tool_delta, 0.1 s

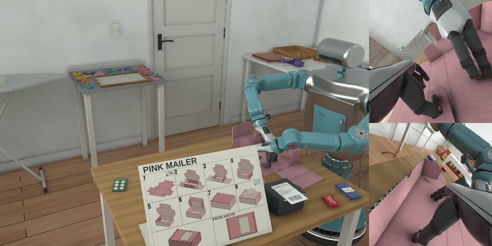R 412 785 1413, 0 100 -2, 41 -2 -91, 96, tips 16 -9 122, 21 106 124, 4 107 125. L 341 778 1301, -15 98 10, 80 18 -58, 28, tips 16 -17 106, 17 -76 108, 6 -44 74. Base. Camera 801, 1 41 91, 100 -1 0

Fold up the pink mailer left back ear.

R501500509502501500500t499501500m500503501 L493514473500500500500t500501500i500501500m500500500 B500500500
